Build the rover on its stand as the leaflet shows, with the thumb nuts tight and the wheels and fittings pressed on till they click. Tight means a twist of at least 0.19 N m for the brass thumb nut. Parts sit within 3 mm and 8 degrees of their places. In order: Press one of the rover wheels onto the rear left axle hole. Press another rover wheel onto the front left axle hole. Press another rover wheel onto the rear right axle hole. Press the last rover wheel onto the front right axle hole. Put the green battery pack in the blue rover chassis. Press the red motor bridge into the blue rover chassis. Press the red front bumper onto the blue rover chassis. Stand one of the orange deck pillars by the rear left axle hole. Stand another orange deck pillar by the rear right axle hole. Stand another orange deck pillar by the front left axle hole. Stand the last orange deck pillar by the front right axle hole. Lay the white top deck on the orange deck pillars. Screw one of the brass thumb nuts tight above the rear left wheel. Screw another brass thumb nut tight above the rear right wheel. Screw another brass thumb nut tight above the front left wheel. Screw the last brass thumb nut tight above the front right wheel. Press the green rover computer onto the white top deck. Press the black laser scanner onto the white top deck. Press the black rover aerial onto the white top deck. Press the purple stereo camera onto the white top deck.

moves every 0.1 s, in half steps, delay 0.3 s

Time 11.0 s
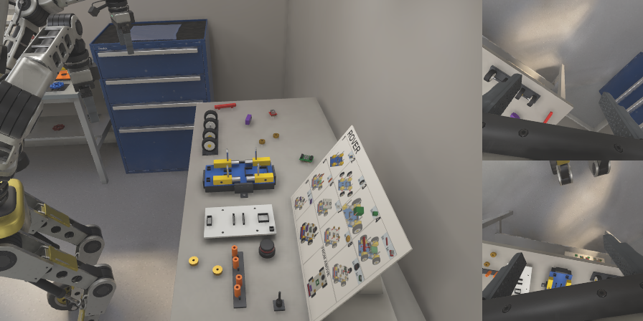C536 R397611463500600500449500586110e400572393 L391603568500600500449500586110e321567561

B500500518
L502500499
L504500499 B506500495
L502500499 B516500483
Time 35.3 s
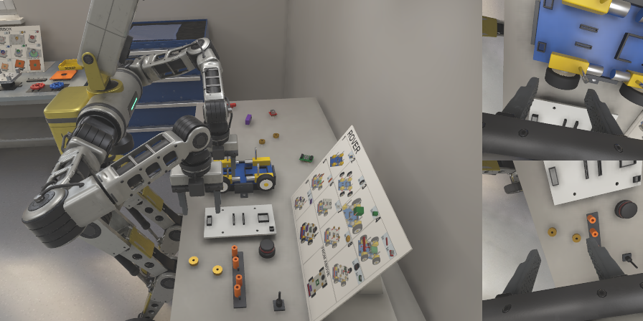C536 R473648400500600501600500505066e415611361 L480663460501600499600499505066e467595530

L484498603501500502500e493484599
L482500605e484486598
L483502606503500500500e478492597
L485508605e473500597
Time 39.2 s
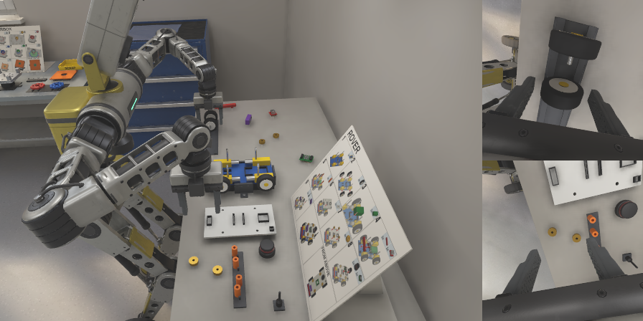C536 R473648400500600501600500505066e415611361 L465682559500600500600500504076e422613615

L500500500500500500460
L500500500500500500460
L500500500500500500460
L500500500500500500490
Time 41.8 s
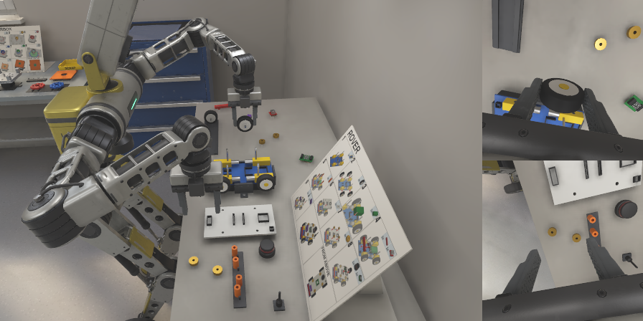C536 R473648400500600501600500505066e415611361 L504656512500600500600500505057e463594571

L527546473e516528466
L512560493e511530491
L503566500e508530501
L500566503e507530502
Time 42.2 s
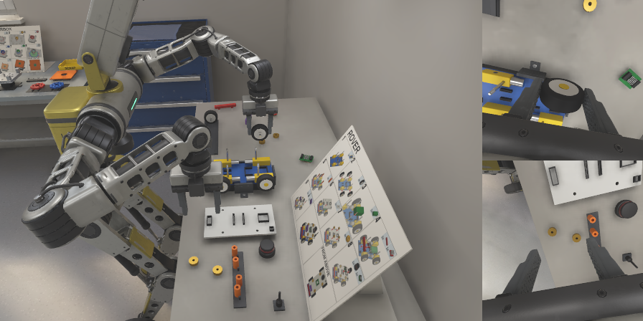C536 R473648400500600501600500505066e415611361 L513660500500600500600500505057e469598557

L500562503e507530499
L501554502e506526498
L500532500
hold
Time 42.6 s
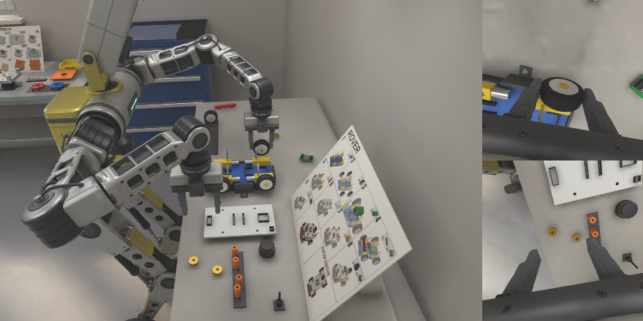C536 R473648400500600501600500505066e415611361 L514673500500600500600500505057e470603556

hold
hold
L500500500
hold
hold
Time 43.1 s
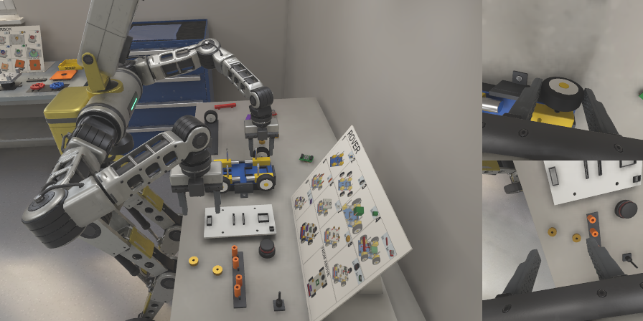C536 R473648400500600501600500505066e415611361 L514679501500600500600500505057e471607556

L499500496497500500500
L501500489496500501500
L501500482496502501500
L500500474
L500500472
L499500464
L499500464
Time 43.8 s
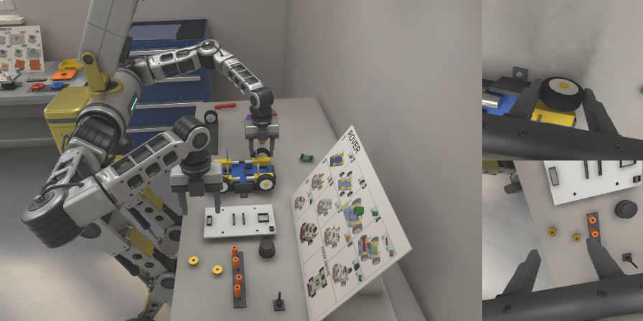C536 R473648400500600501600500505066e415611361 L514679498500600498600500505057e471608555

R501502494
R499502493 L499500467
L498500468
L498500468
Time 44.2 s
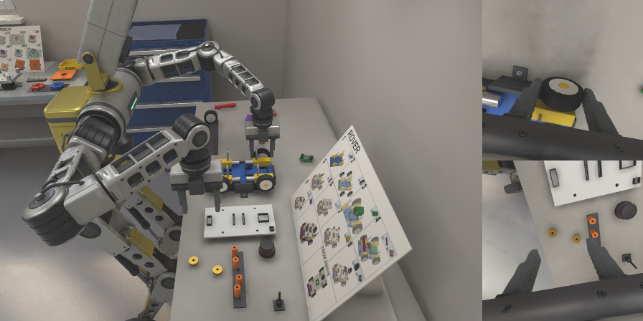C536 R473648401500600501600500505066e415611361 L514679498499600502600501505057e472608552

L499500470
R503502497 L499500473
hold
hold
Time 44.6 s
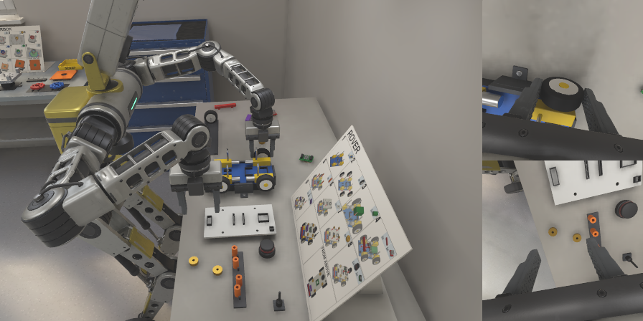C536 R473648400500600501600500505066e415612361 L514679498500600501600500505057e472608553

R500504497
hold
R500502497
L498498478
L496498485489500499500
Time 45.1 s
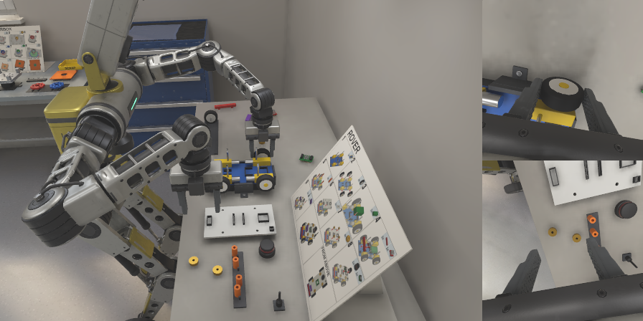C536 R473648400500600501600500505066e415611361 L514679498500600501600500505057e472608553

L495496494486500499500
L495496497487502497500
hold
hold
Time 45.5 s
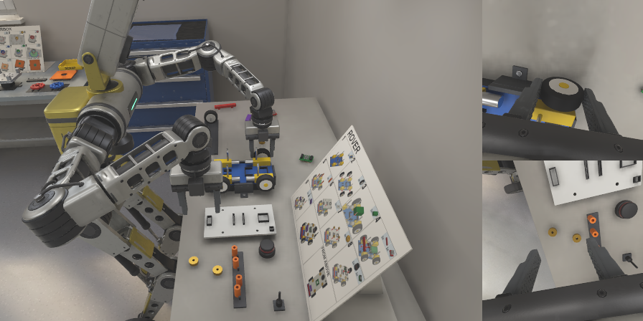C536 R473648400499600501600500505066e415611361 L514679498500600498600500505057e471608556

hold
hold
hold
L498498507503502503500
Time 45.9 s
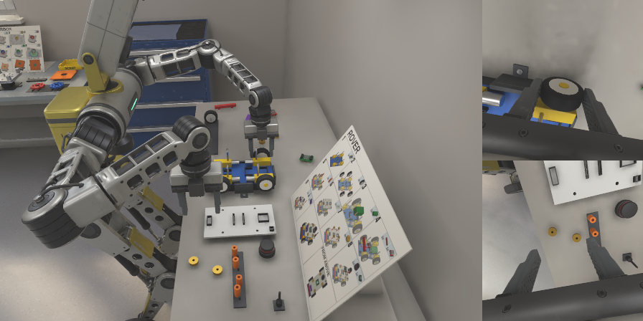C536 R473648400500600501600500505066e415611361 L514679498502600494600499505057e471608558

L499498514507502505500
L500498513
hold
hold
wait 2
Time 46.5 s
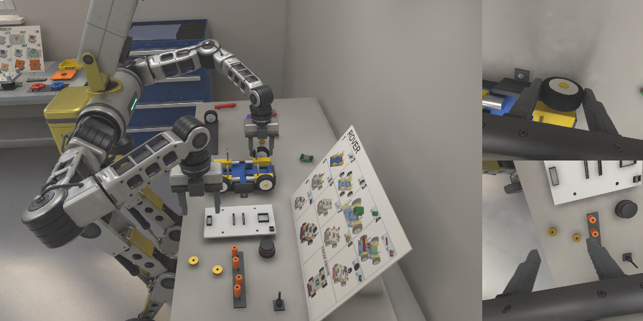C536 R473648400500600501600500505066e415611361 L514678500499600497600501504057e471608558

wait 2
L502502496500502500500
L504504489
L503504482
L501502473
L501502466
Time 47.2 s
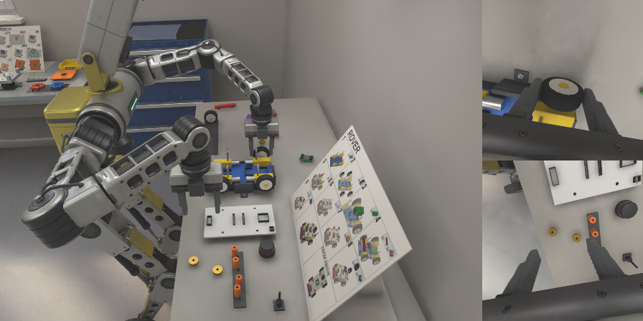C536 R473648400500600501600500505066e415611361 L514679499499600497600501503057e471609557

L501502460497502500500
R501504494 L500502462
L501502466
R502502493 L500502469
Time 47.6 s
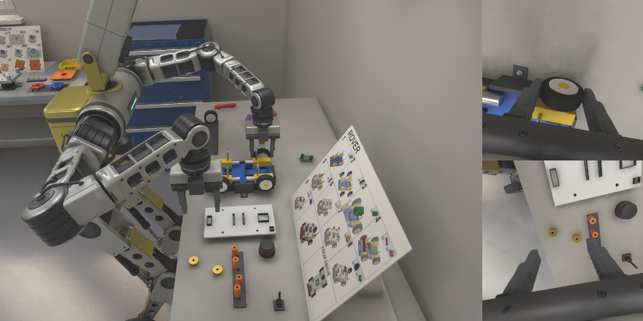C536 R473647401500600501600500505066e415611361 L514679498499600501600501503057e472609552

hold
R502502496 L499502470
L500502472
R501502502 L500502490
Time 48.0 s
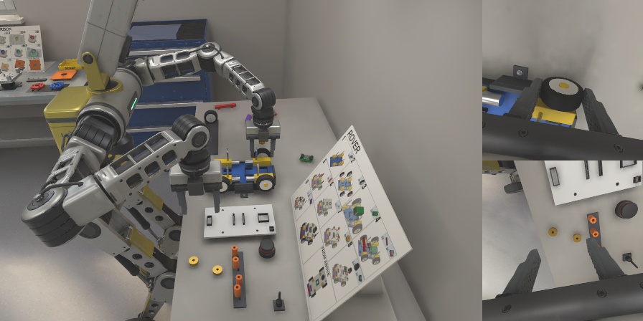C536 R473648400500600501600500505066e415612361 L514678498498600501600501503057e472609552

hold
hold
hold
L500502487
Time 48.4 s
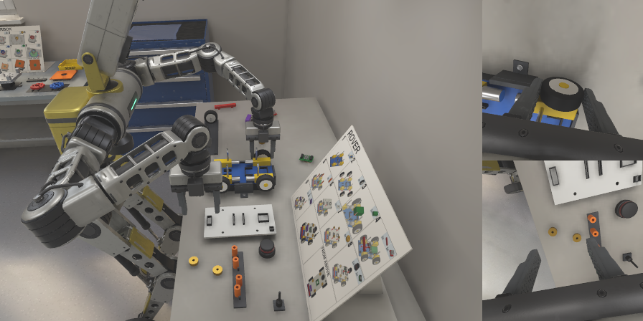C536 R473648400500600501600500505066e415611361 L514679496499600498600501502057e472609553

L501502482
L501504479
L500504477
R502502496 L500504474
hold
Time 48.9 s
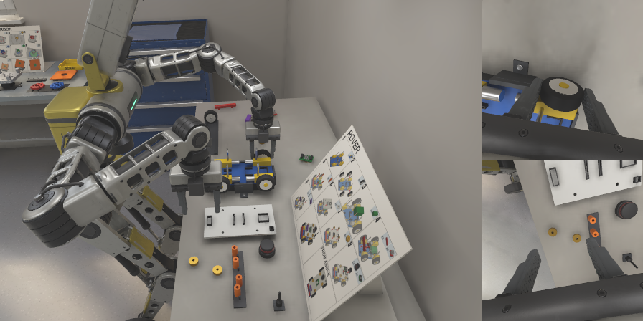C536 R473648400500600501600500505066e415611361 L514679496499600499600501503057e472610552

L500506474
hold
hold
hold
L500504497
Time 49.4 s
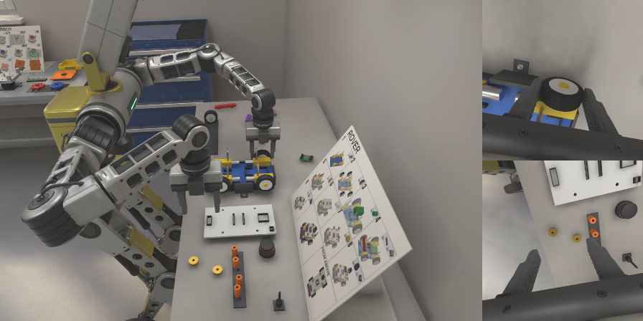C536 R473648400500600501600500505066e415611361 L514678495499600499600501503057e472610551

L500506500494500499510
L499506498497500500509
R501500502 L500506500
L501500504
R501500502 L500494503
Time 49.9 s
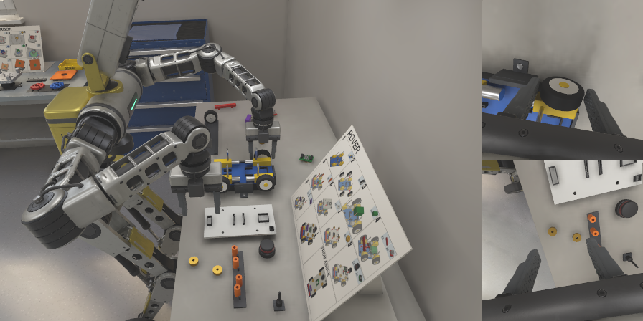C536 R473648399500600501600500505066e415612360 L514679495499600498600501502066e472610553

L498468501
L498442504502500499500
R499500498 L490428516500500497500
L476430537e481452546
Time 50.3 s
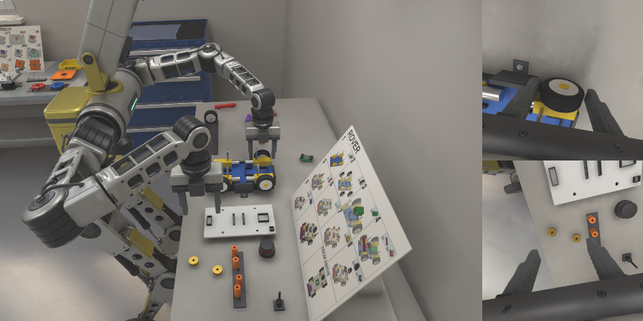C536 R473648400499600501600500505066e416611361 L514676496499600497600501502066e472609554

L462460564
L450496582500500500510
L447512587
L445512588
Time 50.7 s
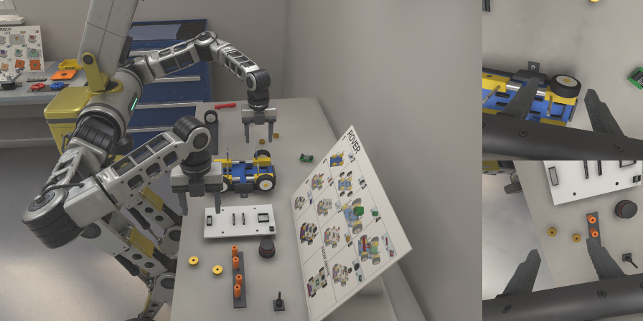C536 R473648400500600501600500505066e415611361 L509663504501600497600499503066e467600564

L444514589501498502500e450500587
L445514591e443500582
L447512590
L445512588
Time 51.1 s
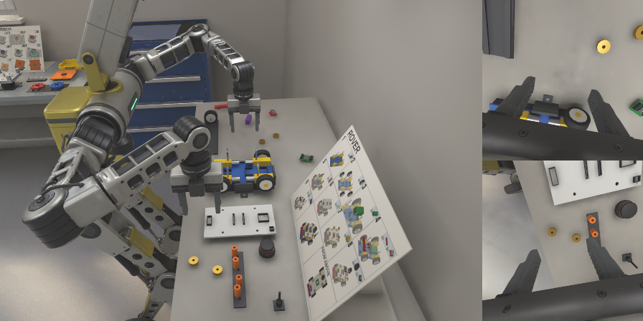C536 R473648400500600501600500505066e415611361 L497666523501600497600499503076e458600585

L444514589
L445514588
L445512588
L445512588e406528553
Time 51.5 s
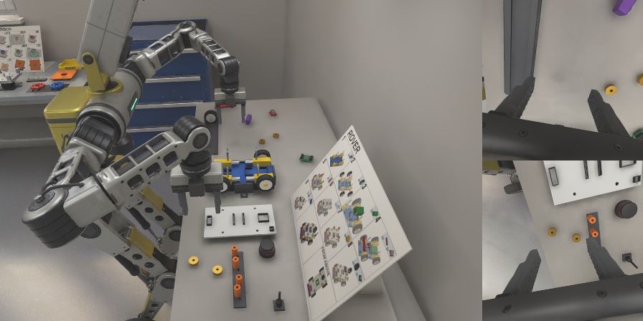C536 R473648400500600501600500505066e415611361 L484668543501600497600499503076e442604603

L445512588
L448512586501498502500
L455510575
L466508556
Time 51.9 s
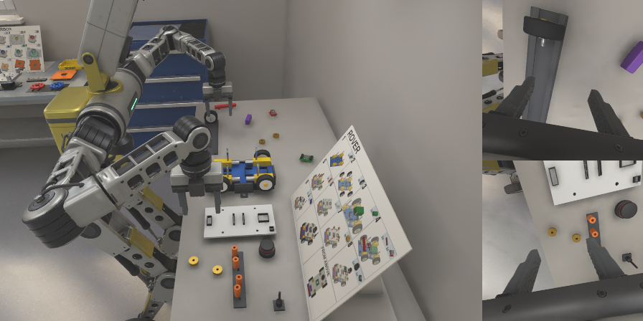C536 R473648400500600501600500505066e415611361 L472671563501600497600499503076e420611615

L483504529
hold
L500500500
hold
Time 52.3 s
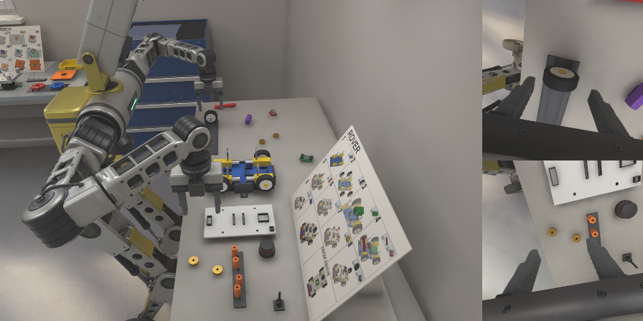C536 R473648400500600501600500505066e415611361 L464673575501600497600500504076e406618619

hold
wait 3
L498508501503500500500
L498516501506500501500
L500520500
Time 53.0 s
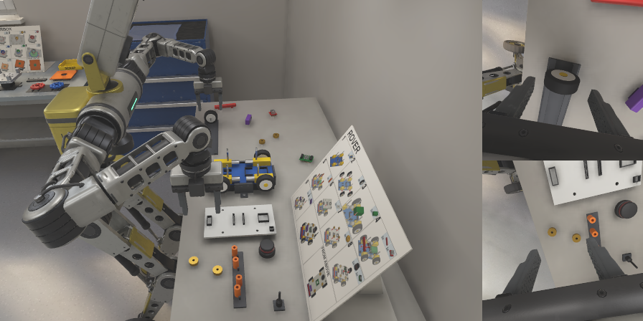C536 R473648400500600501600500505066e415611361 L464673575500600498600500504076e406618619

L500522500
L501522502
L500522500
L500522500
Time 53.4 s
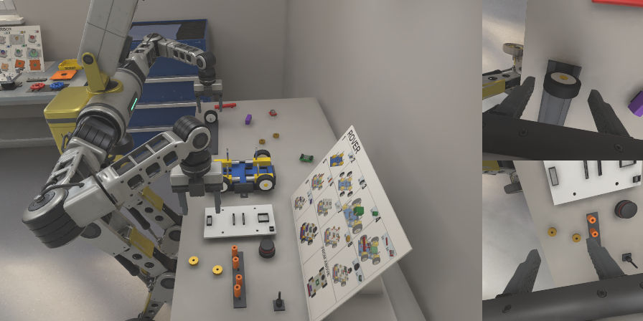C536 R473648400500600501600500505066e415611361 L464676575500600500600500504076e407618619

L500520500
L500514500
hold
hold
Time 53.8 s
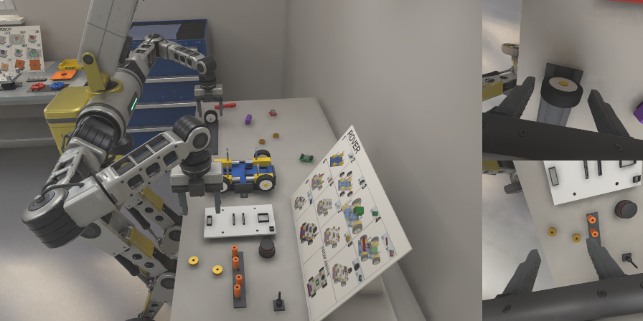C536 R473648400500600501600500505066e415611361 L464681575500600500600500504076e407619619

L500498500500500500460
L500498500500500500460
L500500500500500500460
L500500500500500500490
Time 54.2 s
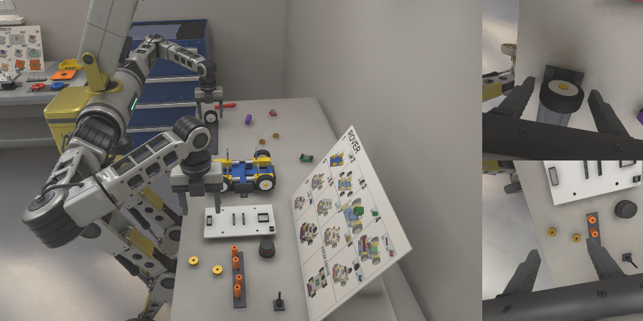C536 R473648400500600501600500505066e415611361 L464682575500600500600500504075e407619619

L500500500500500500490
L500500500500500500490
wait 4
L500470500
L501442494
L504436471
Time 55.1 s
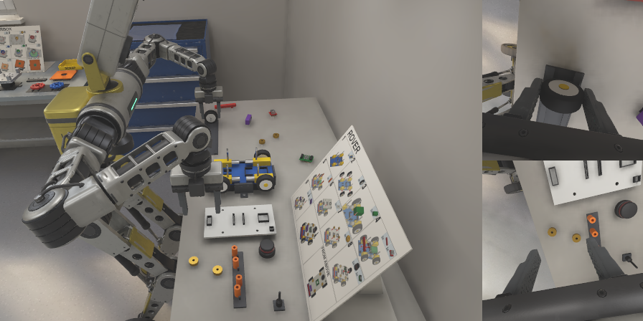C536 R473648400500600501600500505066e415611361 L464682575500600500600500504057e407619619

L510442443
L515458421e573448479
L518472408e586444469
L518478405e588450459
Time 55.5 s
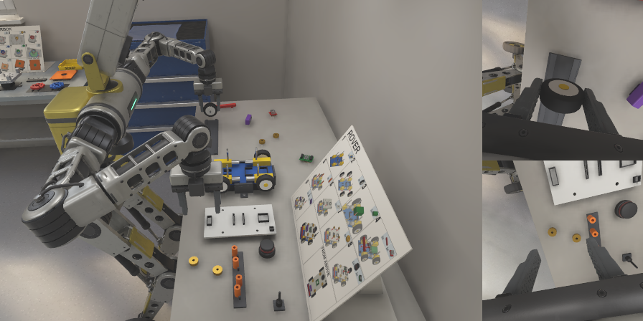C536 R473648400500600501600500505066e415611361 L465669569500600500600500504057e412615618

L519480402
L519480402
L519480402
L519480402e574462430
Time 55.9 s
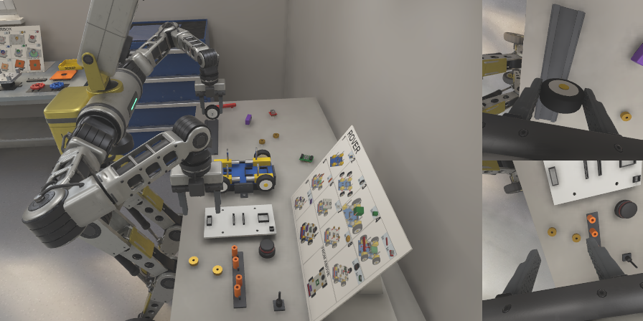C536 R473648400500600501600500505066e415611361 L469664551500600501600500504057e427606612

L519480402e566464423
L519478402e559470421
L517478404499502498500e553476419
L518482405e547480415
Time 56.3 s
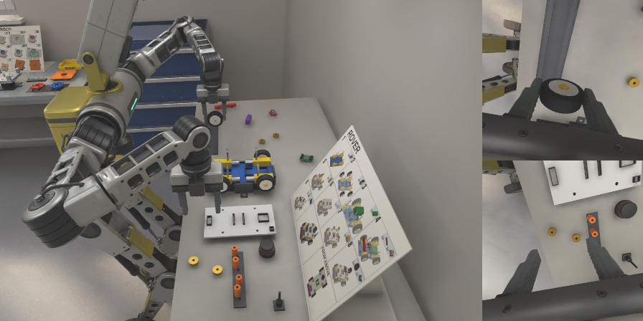C536 R473648400500600501600500505066e415611361 L474659526500600501600500504057e449595593

L518488408e540486416
L513510430e531500436
L508534455e523512458
L505552481e518522478
